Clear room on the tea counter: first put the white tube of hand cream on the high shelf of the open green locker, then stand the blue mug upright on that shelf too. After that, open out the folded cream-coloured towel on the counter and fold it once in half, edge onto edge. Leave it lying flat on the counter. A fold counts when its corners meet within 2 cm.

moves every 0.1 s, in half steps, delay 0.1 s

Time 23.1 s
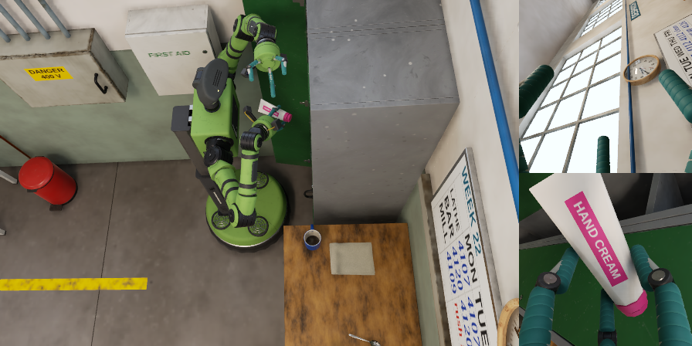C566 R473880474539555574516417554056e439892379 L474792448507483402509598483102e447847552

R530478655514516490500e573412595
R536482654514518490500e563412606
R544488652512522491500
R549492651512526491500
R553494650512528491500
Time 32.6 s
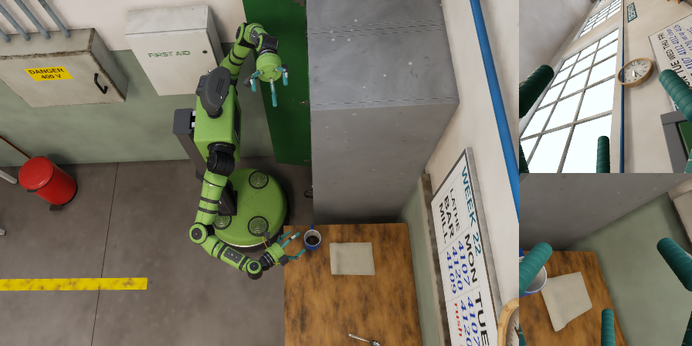C566 R485969373579518559514402510102e383959381 L474807448507482402509598483102e447860553

R500556500e500558500 L500558500e500558498
R500558500e500558500 L498558500e500558498
R500558500e500560500 L500560500e500560498
R500560500e500560500 L500562500e500560500
R500558500e500560500 L500560500e500560498
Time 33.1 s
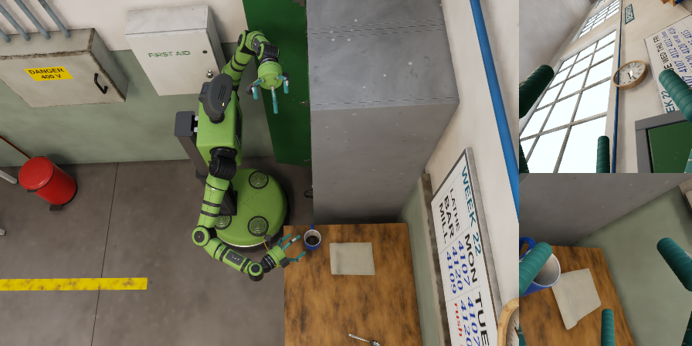C566 R485981373579517559514402510102e383970381 L474818448507483402510598483102e447872553

R500560500e500560500 L500560500e500560498
R500560500e500560500 L500560500e500560498
R500562500e500560500 L500560498e500560498
R500560500e500560500 L500560498e500560500
R500560500e500560500 L500558500e500558500
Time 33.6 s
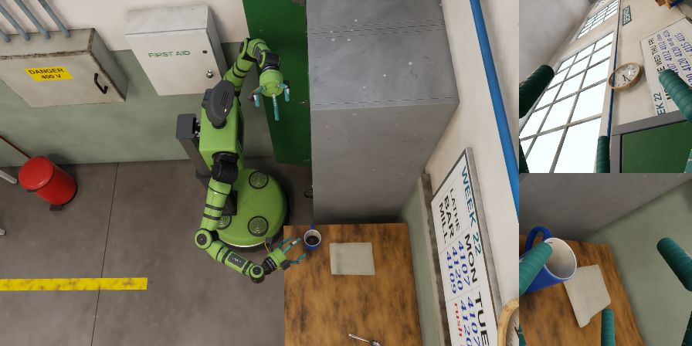C566 R485992373579517559514402510102e383982381 L474830448507483402510598483102e447883553

R500556500e500558500 L500556500e500558498
R500556500e500558500 L500556500e500558498
R500558500e500558500 L500558500e500558500
R500558500e500558500 L500558500e500558500
R500558500e500558500 L500558500e500558500
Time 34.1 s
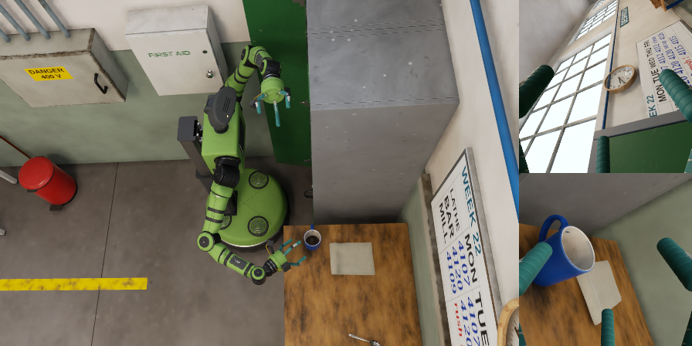C566 R485999373579517559514402510102e383993381 L474841448507483402510598483102e447894553

R500554500e500556500 L500554500e499558496
R500546500e500554498 L500546500e495556489
R500534500e500542498 L500534500e495544489
R500520500 L500520500e496528491
hold
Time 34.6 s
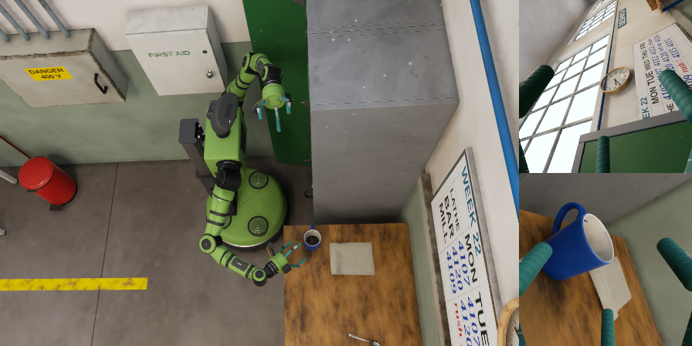C566 R485999373579517559514402510102e383999381 L474850448507483402509598483102e447905552

hold
hold
hold
hold
R515510513e509514504
R531518525e518526506
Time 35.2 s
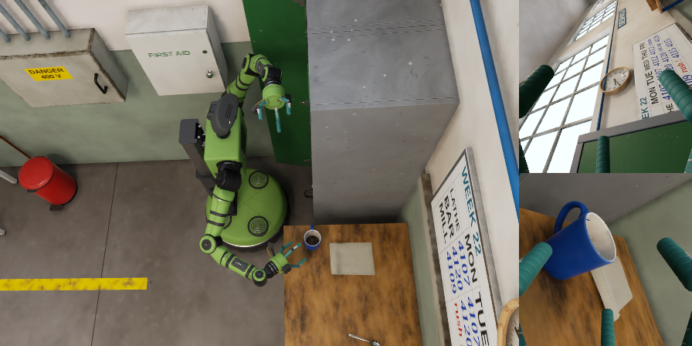C566 R485999373579518559514402510102e383999381 L474851448507483402510598483102e447907551

R549524539e526530506
R559526545
R559520547
R556516544
R553510540
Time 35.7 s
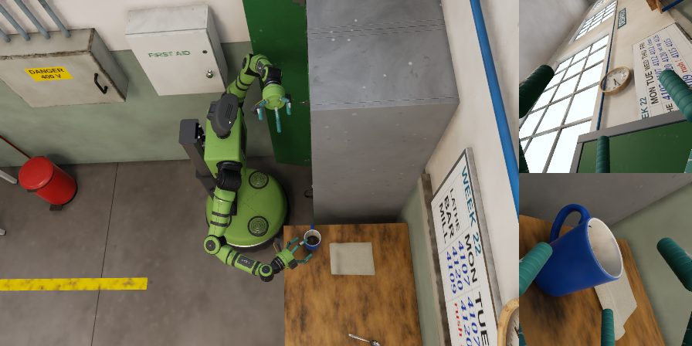C566 R493999380579517559514402510102e388999381 L474851448507483402509598483102e447907551

R551506539
R548506536
R543504533
R530502521
R515502513
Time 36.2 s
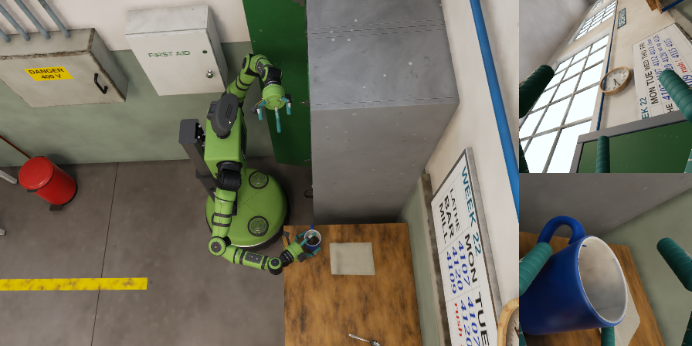C566 R503999387579517559514402510102e393999380 L474851448507483402509598483102e447907551

hold
R500500502500500500470
R500500500
hold
hold
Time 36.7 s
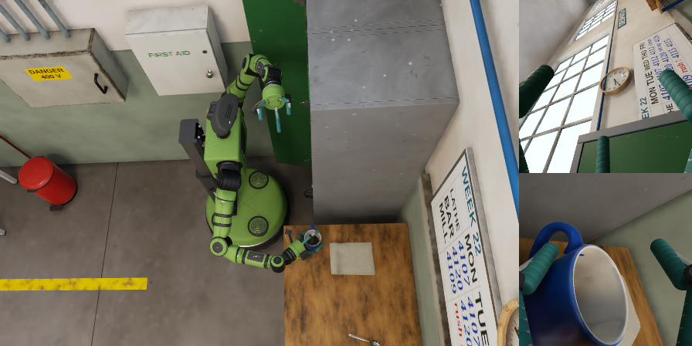C566 R505999389579518559514402510090e394999379 L474851448507483402510598483102e447907551

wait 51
R500498500 L500498500
R500492500e500496502 L500492500e500492502
R500482500e500484502 L500482500e500482502
R500466500e500470502 L498470500e500468502
R498454500e500456500 L498456500e500456502
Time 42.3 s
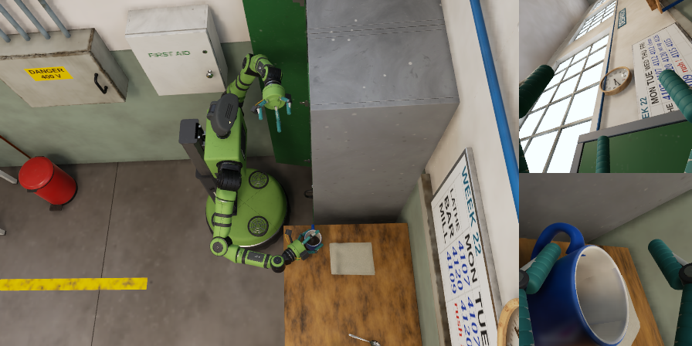C566 R505999389579517559514402510089e394999379 L474850448507483402509598483102e447906551

R498442500e500446500 L497444503e500446498
R498430500e500438498 L499432502e498440490
R500430500e500436498 L498432500e498440490
R500430500e500436498 L500432500e498440490
R500436502e500438498 L500436500e499440494
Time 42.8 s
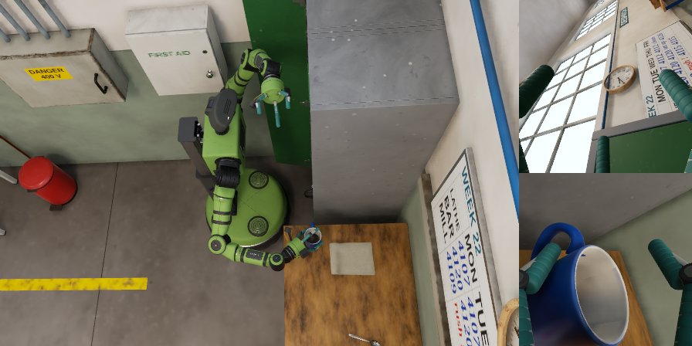C566 R505999389579518559514402510089e394999379 L474840448507483402509598483102e446896551

R500438502e500440500 L500438500e500440498
R500438502e500440500 L499438502e500440500
R500440500e500440500 L498442500e500440502
R498440500e498440500 L498442500e500442502
R498442500e498442500 L500444500e500442502
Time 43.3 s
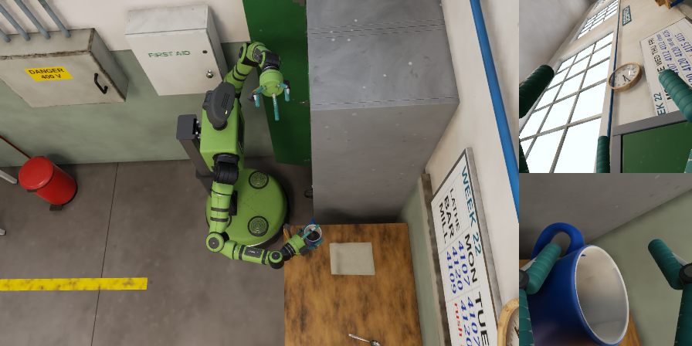C566 R505995389579518559514402510089e394987379 L474827448507483402509598483102e446885550

R498440500e498442500 L500440502e500442500
R500442500e500442500 L500442502e500442502
R500440500e500440500 L499440502e500442500
R500442500e500442500 L498444500e500442502
R500442500e500442500 L498442500e500442502
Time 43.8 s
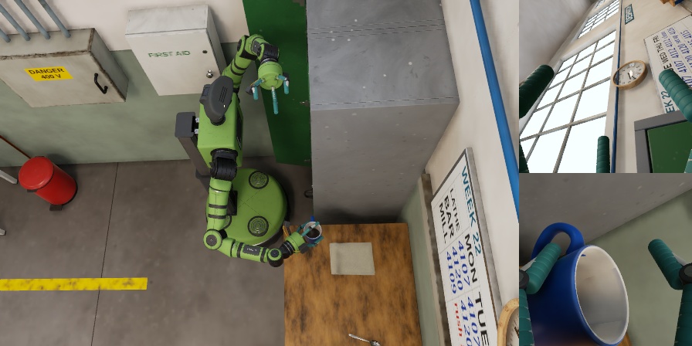C566 R505984389579518559514402510089e394976379 L474816448507483402509598483102e446874550

R500442500e500442500 L498442500e500442502
R500438502e500440500 L500440502e500442500
R499440502e498442500 L500442502e500442502
R499440502e498442500 L500442502e500442502
R498442500e498442500 L498442500e500442502
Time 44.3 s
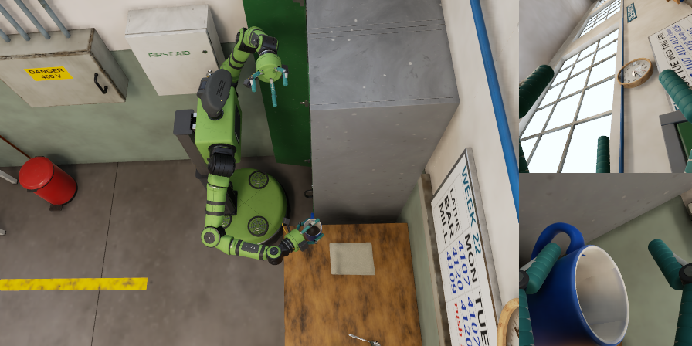C566 R505973389579517559514402510089e394965379 L474805448507483402509598483102e446862550

R500440500e500440500 L498440500e500440500
R500440500e500440500 L498442500e500440502
R500446500e500444502 L498448500e502442508
R500456500e500450502 L498458500e503448514
R498470500e500466502 L500472502e503462512
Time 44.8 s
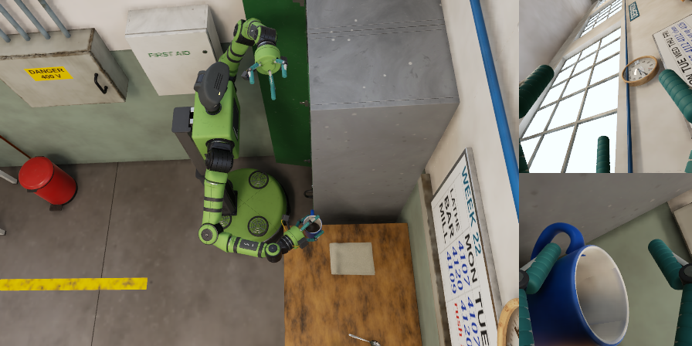C566 R505962389579517559514402510089e394954379 L474794448507483402509598483102e446851550

Re499480502 L500484502
hold
R500496500
hold
hold
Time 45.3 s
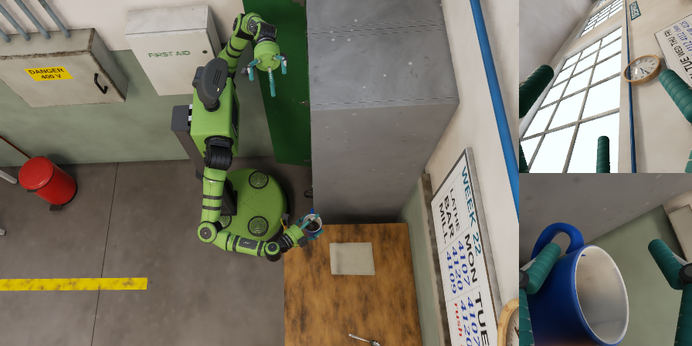C566 R505958389579518559514402510089e394949380 L474791448507483402509598483102e447846552

hold
hold
hold
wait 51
R495476503
R490452509500498500500
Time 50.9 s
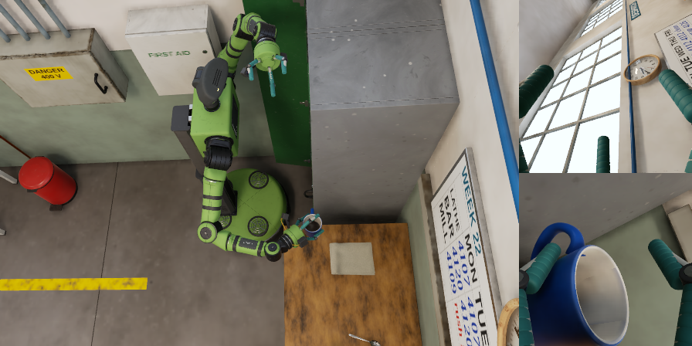C566 R505958389579517559514402510089e394949380 L474791448507483402509598483102e447846552

R483412514500496498500
R477384522500494498500
R471360526500492498500
R470350528500492500500e491456482
R468346529500492500500e500456482
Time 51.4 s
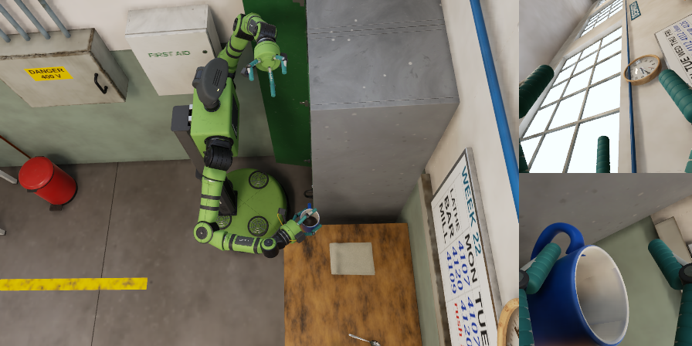C566 R502943391578517561513402511089e391943377 L474791448507483402509598483102e447846552

R469346526500492500500e508458482
R467346527500492500500e516458482
R468346529501492498500e524458482
R465346535501490498500e530454480
R464350546501488498500e532448480
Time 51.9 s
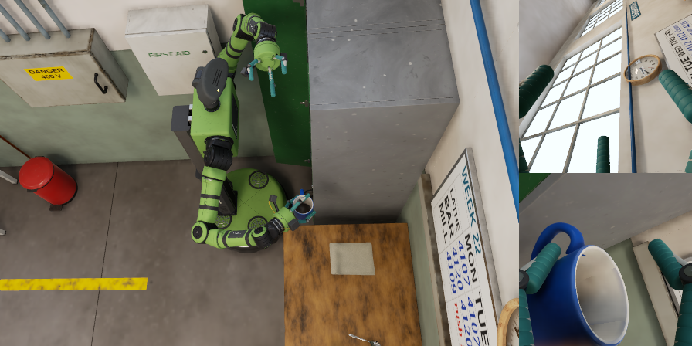C566 R496914396574518565514402512089e393935374 L474791448507483402509598483102e447846552

R460356561500486500500e536448481
R455366577500482500500
R451380594500480500500
R448394608500476498500
R448408622500474498500
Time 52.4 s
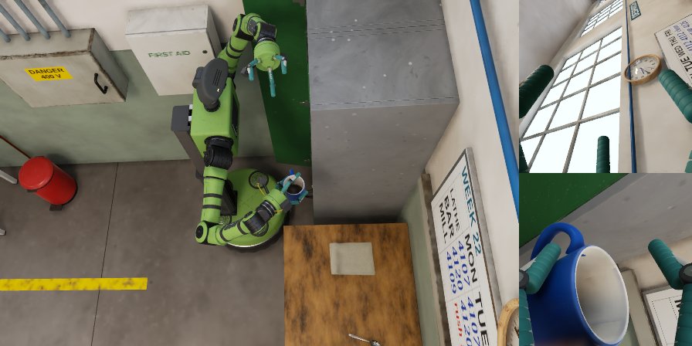C566 R488887407568518571512402513089e399925370 L474791448507483402509598483102e447846552

R450420630501474498500
R456432639502476500500
R462442645502478500500
R469450650500482500500
R478460654500486500500
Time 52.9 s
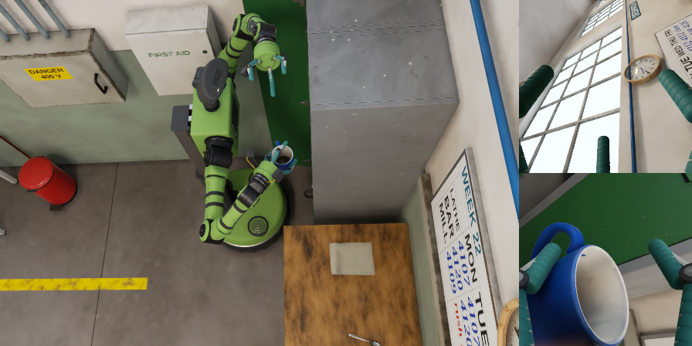C566 R479871432556517581510401514089e406915369 L474791448507483402510598483102e447846552

R487468656
R493474656e555412513
R499480657e555400522
R504482658e560388533
R510486656500502498500e565380546
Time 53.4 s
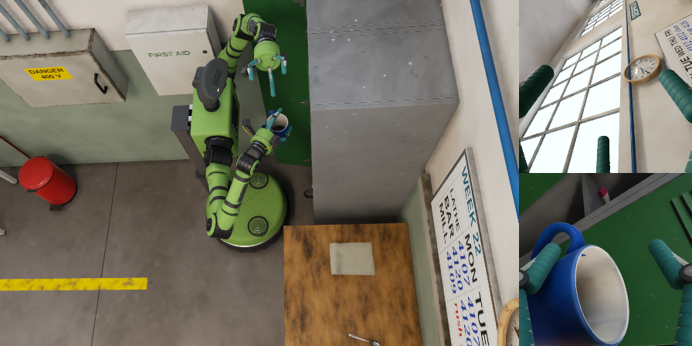C566 R476865462550518585509402515089e416900370 L474791448507483402509598483102e447846552

R516488657500504498500e570374559
R522490657500508500500e574372574
R528492656502510500500e572370593
R532492657502512500500
R538494655501514498500
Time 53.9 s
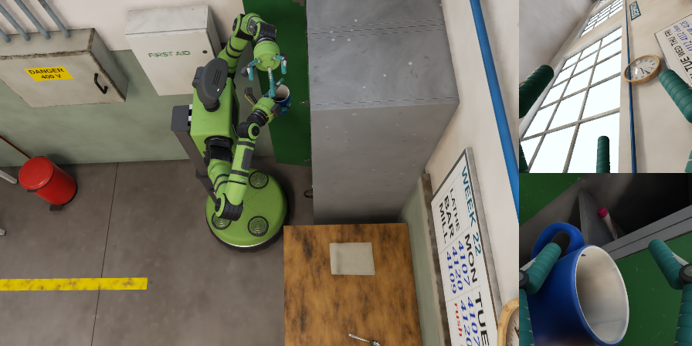C566 R479863492553518583510402515089e429875382 L474791448507483402510598483102e447846552

R544494652501516498500
R549496651501518498500
R557496647501520498500e562428660
R564496643501524498500e553442666
R582496624501532498500e541454667
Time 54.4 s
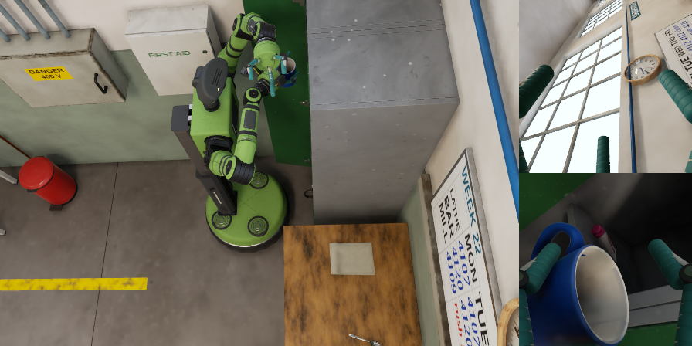C566 R487863521561518577511402514089e442855408 L474791448507483402509598483102e447846552

R600496603502542500500e532468663
R611496567501550498500e521480645
R618494537501554498500e513490629
R619494508501556498500e509500611
R616494494501554498500e510506599
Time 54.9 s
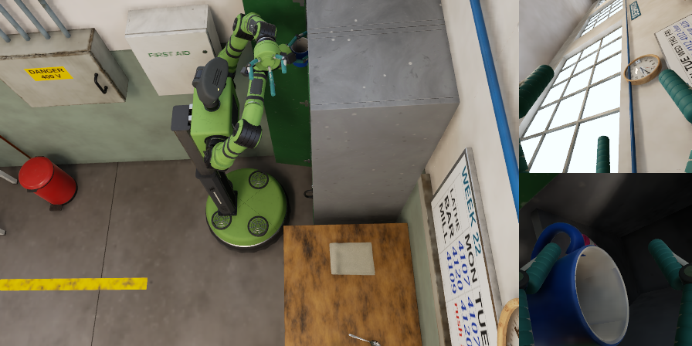C566 R505863541579518559514402511089e448848438 L474790448507482402509598483102e447846552

R606500486501546498500e514514583
R596506487500538498500e519518569
R580512489500526498500e521520551
R566514490500518498500
R543512491
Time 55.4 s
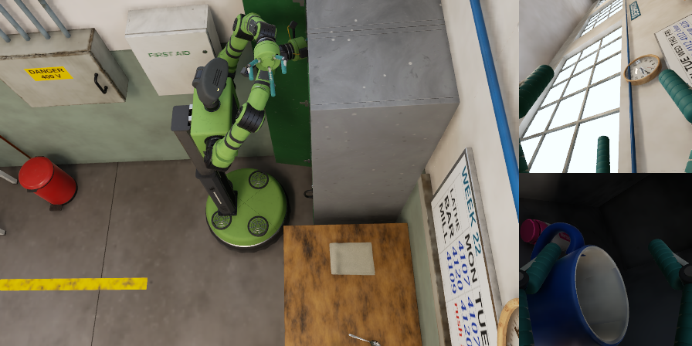C566 R524864541592518535517402506089e451851455 L474791448507483402509598483102e447846552

hold
R509500494
R501498496500502500500
R500498498
hold
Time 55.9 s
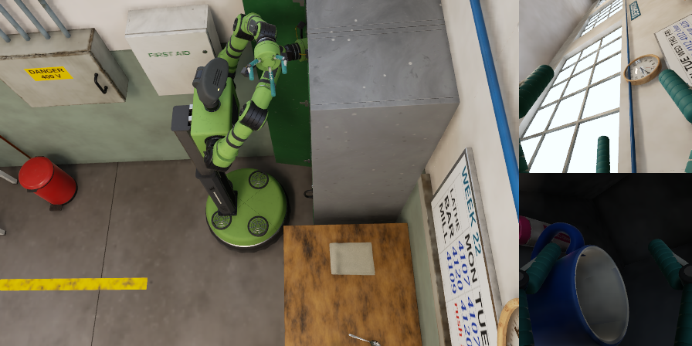C566 R530866540594517531516401506089e453853457 L474791448507483402509598483102e447846552

hold
hold
hold
hold
hold
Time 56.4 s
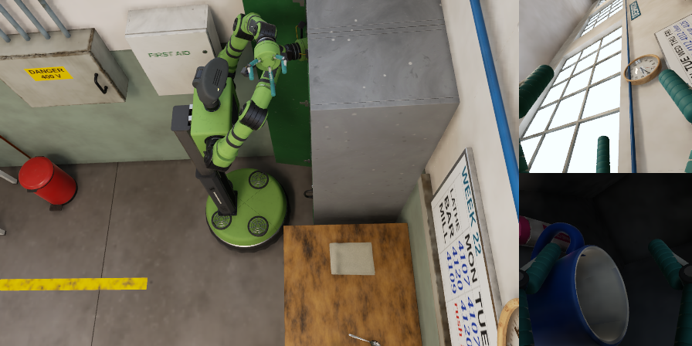C566 R530866540594517530516402506089e453853457 L474791448507483402509598483102e447846552

hold
hold
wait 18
R498500500
R498504500
R498510500
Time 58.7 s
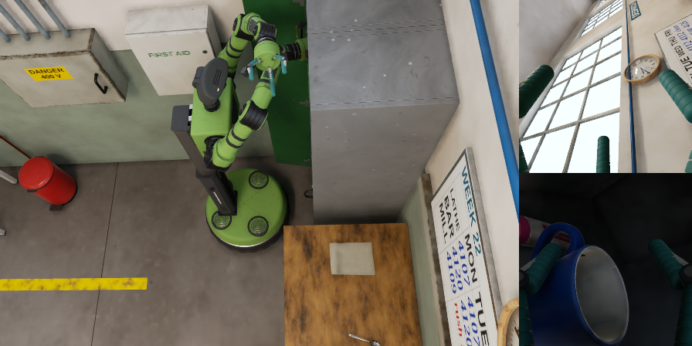C566 R530866540594517530516402506089e453853457 L474791448507483402509598483102e447846552

R500514500
R500516500
R500516498
R498514499
R498514499
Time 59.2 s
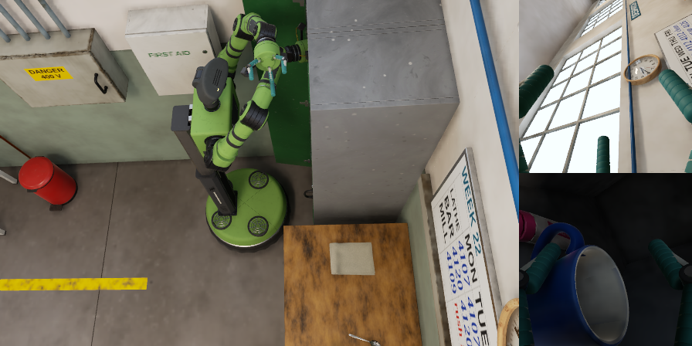C566 R530869540594517530516402506089e453853457 L474791448507483402509598483102e447846552

R498516500
R500520500500500502513
R500500500
hold
hold
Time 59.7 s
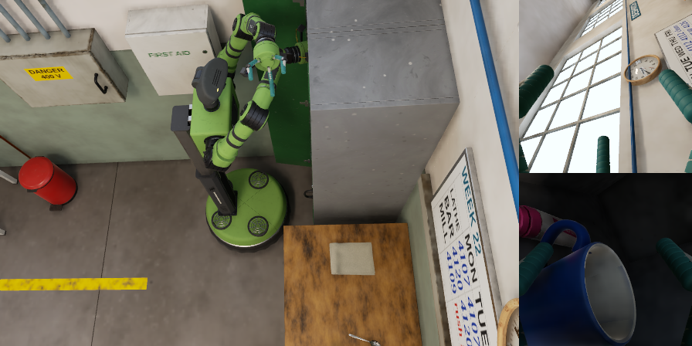C566 R530870540594518530517402505102e454854457 L473791448507483402510598483102e447846552

R500494500500500500500
R498498500
hold
R487498499
R470498497500504500500
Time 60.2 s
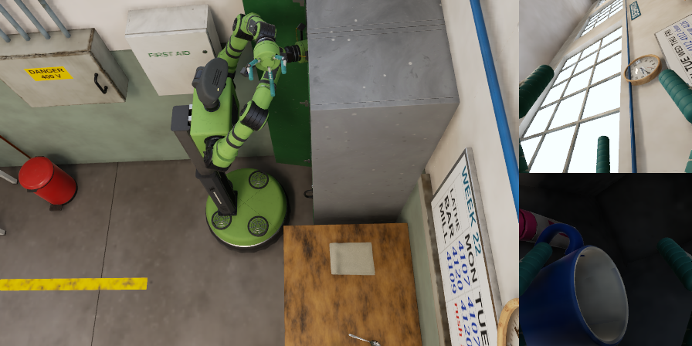C566 R530869540594517530517402505102e454853457 L474791448507483402510598483102e447846552

R450496496500502500500
R429496497500498498500
R416496500500486498500
R405500507500470498500
R399502508500458500500e484482426
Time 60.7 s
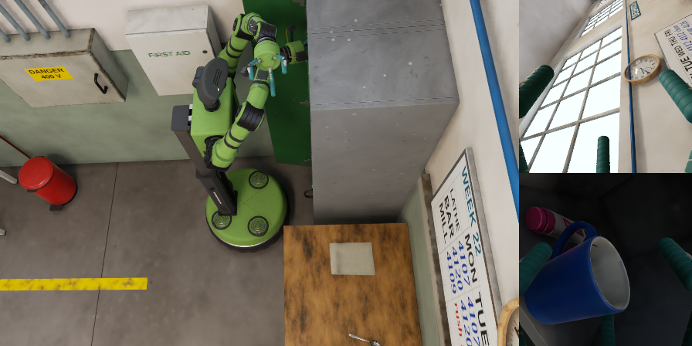C566 R519868540593517532516401506102e450850455 L474791448507483402509598483102e447846552

R396506505502450500500e489490412
R394506487500448500500e491496395
R392508463500446500500e489508371
R396506429498452500500
R409504397499458502500
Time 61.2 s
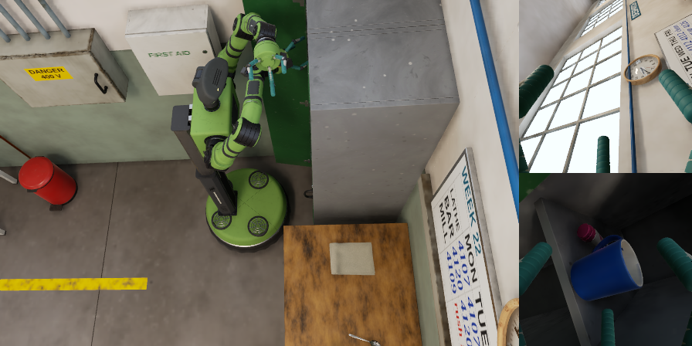C566 R499869538578516560512401510102e447848437 L474791448507482402509598483102e447846552

R421502373497466503500e455542324
R433502360497472503500e448562321
R441502354497476505500e442582325
R445504353497478505500e444606332
R453504351495482505500e437620345
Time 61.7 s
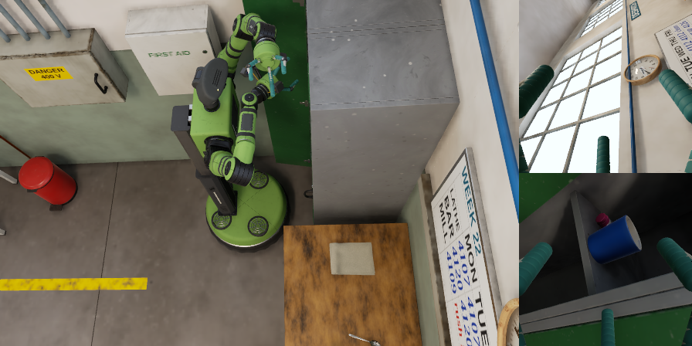C566 R484869513564518575511402514102e440857405 L473791448507483402510598483102e447846552

R456506348495484505500
R462508347493488506500
R468510345491490506500
R474514346489492507500
R480518344490496509500
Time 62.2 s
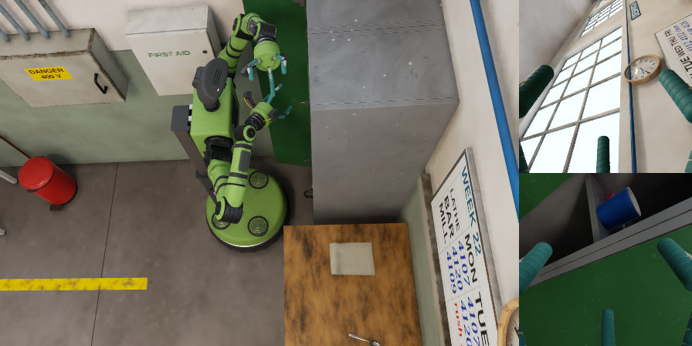C566 R477870484557523579513403519102e428881378 L474791448507483402510598483102e447846552

R484520343488498509500
R490522342488500509500
R496526342486504512500
R502530341486508512500
R508534341487512514500
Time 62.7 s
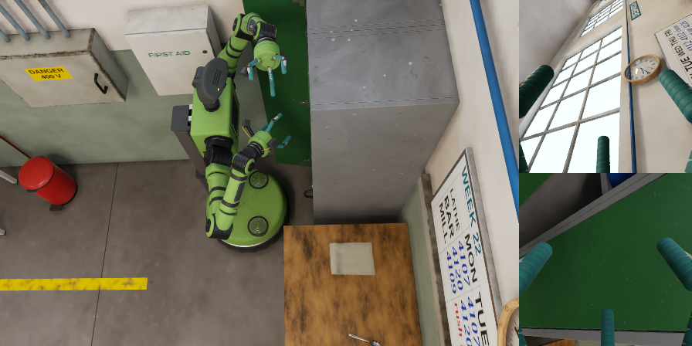C566 R475874454555532577518405526102e414903369 L474791448507483402510598483102e447846552

R515540344485514514500
R524546346485518514500
R533552348485522516500e480534501 Le500500500
R539558350485528516500e486530501
R546564353486532518500
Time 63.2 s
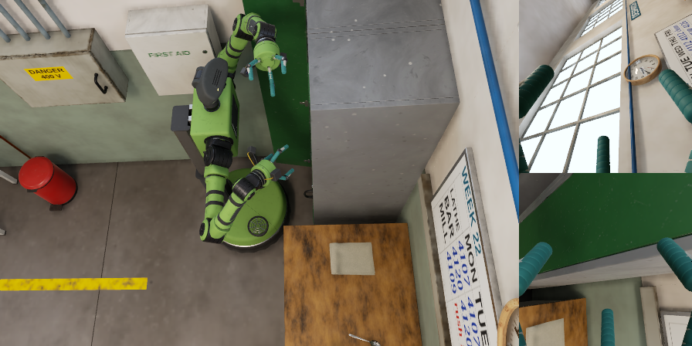C566 R479882425560543568529410531102e406913369 L474791448507483402510598483102e447846552

R553570357486536518500
R559576362486538520500
R566580368486540520500
R572584375486542520500
R580590383486544520500
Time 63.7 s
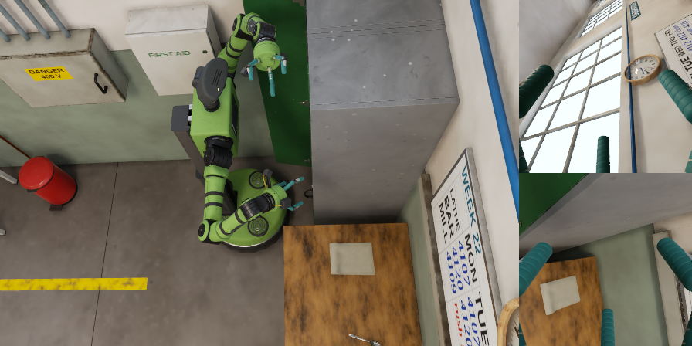C566 R489895399568555549546417530102e404916369 L474791448507483402510598483102e447846552

R589594392488548519500
R596598404490550519500
R602600413492550518500
R606604427494550518500
R610606438494550518500
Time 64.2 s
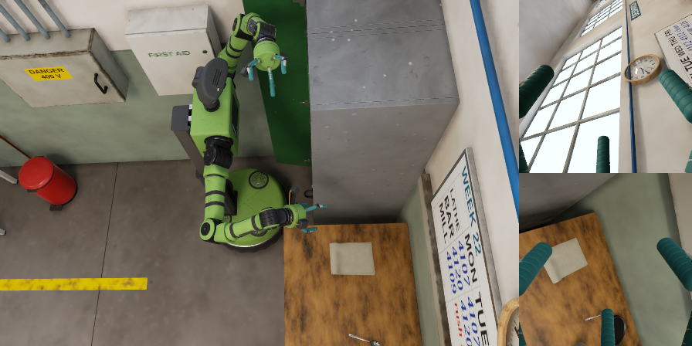C566 R506913380571566524564425518102e407914369 L474791448507483402510598483102e447846552

R615606447496552517500
R617606455496552517500
R616604461496550516500e599460517
R613602464496548516500e609460525
R599590467497542513500e600462529
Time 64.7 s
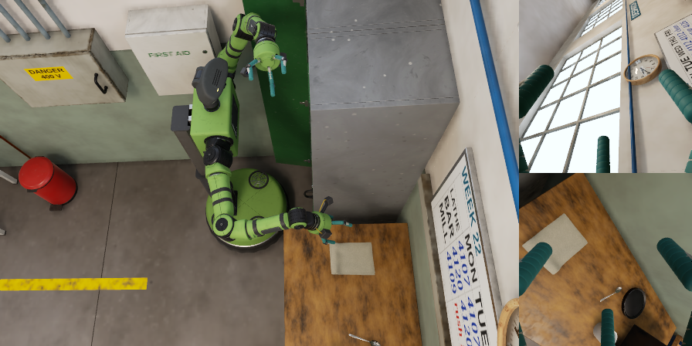C566 R528933371566575500575434496102e420907370 L474791448507483402510598483102e447846552

R578570473496536509500e587476528
R553548481498524507500e565486523
R528528489e536496514
Re516500506
hold
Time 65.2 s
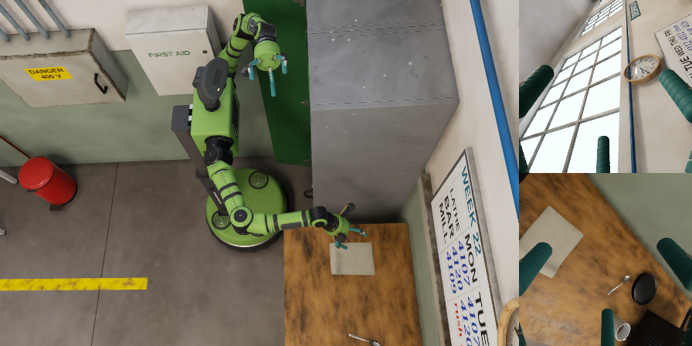C566 R541944367560579487577438483102e436903374 L474791448507483402509598483102e447846552

R500502498500502500500
hold
R502502500
hold
R500502500 L500502500
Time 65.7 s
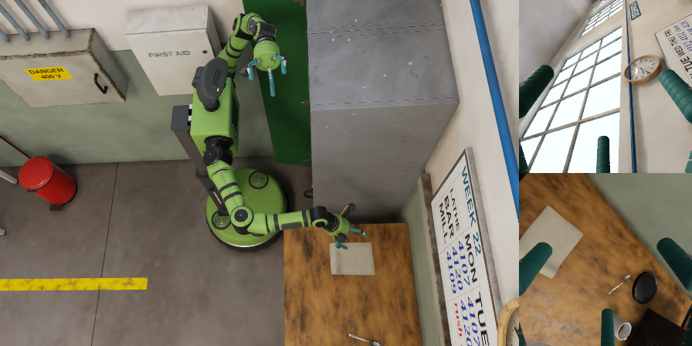C566 R541944367560579486577438482102e437903375 L474791448507483402510598483102e447846552

R500508500e498506500 L500508500e500510498
R498520500e498518500 L500518500e500520498
R500532500e498532500 L500532500e500534498
R500544500e500544500 L500546500e500546498
R502556500e500554500 L500558500e500556502
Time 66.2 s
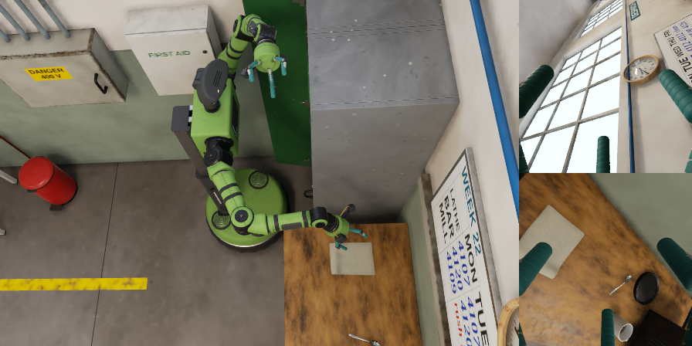C566 R541948367560579486577438482102e437905375 L474794448507483402510598483102e447848552

R502568500e500562500 L500568500e502562508
R500572500e500564498 L500570500e504562509
R500568500e498562499 L500568500e504560507
R500562500e498560499 L500564500e501558504
R500560500e498558500 L500560500e500558502
